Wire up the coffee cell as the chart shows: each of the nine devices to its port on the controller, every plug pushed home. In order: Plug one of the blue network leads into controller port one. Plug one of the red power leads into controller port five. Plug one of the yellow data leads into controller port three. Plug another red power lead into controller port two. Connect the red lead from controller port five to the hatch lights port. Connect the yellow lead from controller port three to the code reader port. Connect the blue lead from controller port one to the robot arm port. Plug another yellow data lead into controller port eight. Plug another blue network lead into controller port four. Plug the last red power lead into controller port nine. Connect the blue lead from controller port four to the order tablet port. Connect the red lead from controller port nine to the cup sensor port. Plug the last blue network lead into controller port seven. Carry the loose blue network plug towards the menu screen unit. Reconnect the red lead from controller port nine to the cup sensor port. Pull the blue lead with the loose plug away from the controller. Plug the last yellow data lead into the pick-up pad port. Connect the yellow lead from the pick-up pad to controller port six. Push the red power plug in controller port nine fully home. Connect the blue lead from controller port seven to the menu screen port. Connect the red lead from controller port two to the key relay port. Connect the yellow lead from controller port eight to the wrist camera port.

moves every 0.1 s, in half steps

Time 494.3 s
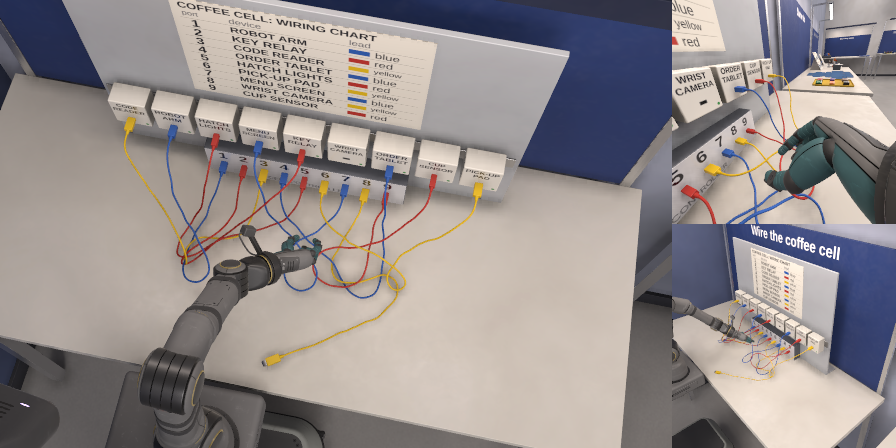C568 R483901401515567572598500479015t512520604i513559605m505536562e435820314

B478500500
B463500500
B451500500
B445501500
B443501500
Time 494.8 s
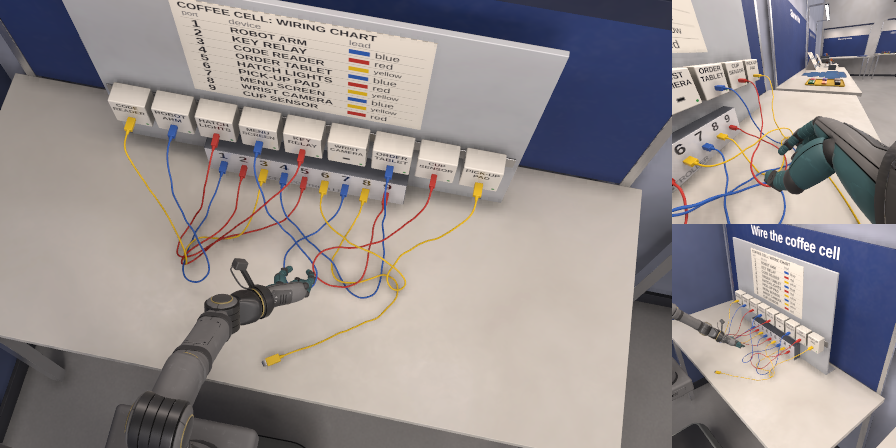C568 R479901381515567572598500479015t512520604i513559605m505536562e431820294

R500500500 B447501500
B456500500
B468500500
R504504505500500500500 B483500500
R502502504
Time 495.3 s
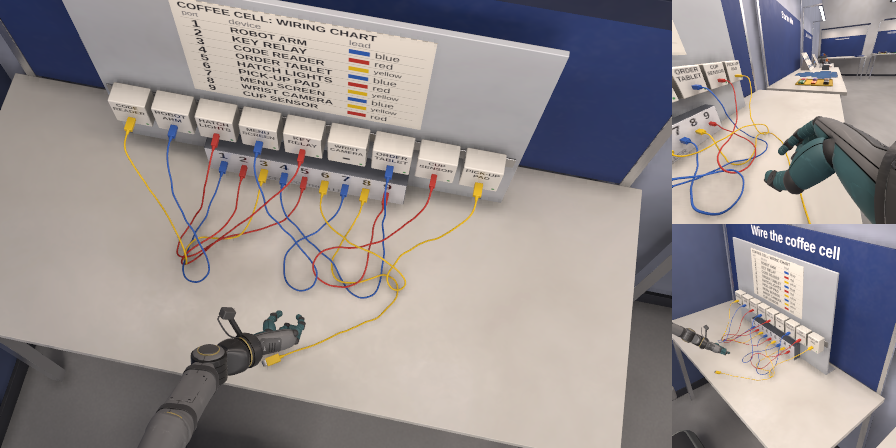C568 R474901360515567573598500479015t512520604i513559605m505536562e427820274

hold
hold
hold
R504502498500486500500
R508508499501470498500
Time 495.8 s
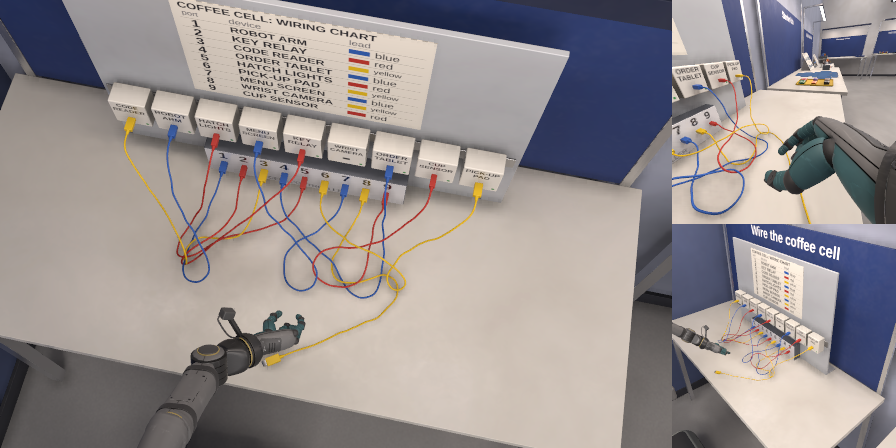C568 R475901361514567573598500481015t512520604i513559605m505536562e427820274

R512510494501458498500
R509512492502452501500
R509514492500452500500
R510516490499452502500
R510514490500454500500
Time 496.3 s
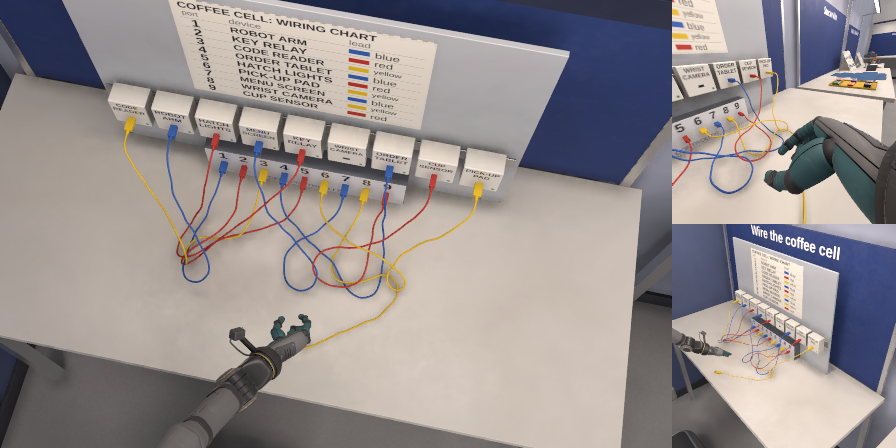C568 R476904360490566574599499514015t512520604i513559605m505536562e428820271

R509514492499452502500
R508516493500448500500
R509518495499442502500
R508520493500436503500
R509522492500432503500
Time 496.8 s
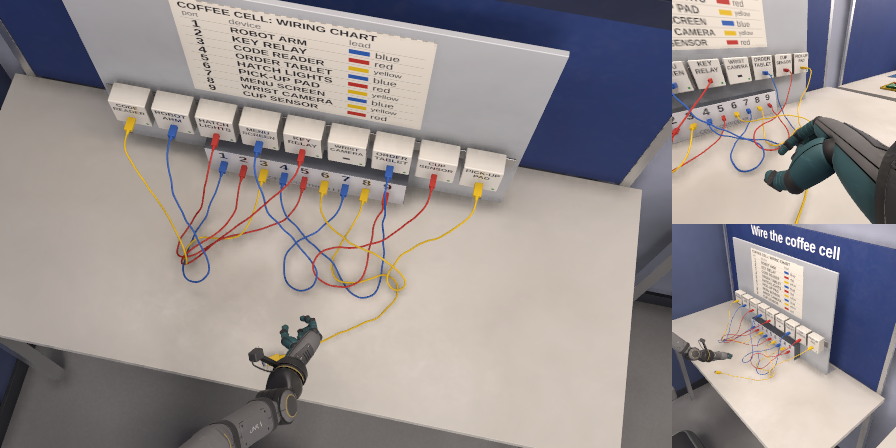C568 R478907358463566565587499550015t512520604i513559605m505536562e435821275

R509522492499432502500
R510520493499432502500
R509520495499430502500
R510520493500430503500
R509520495500432503500
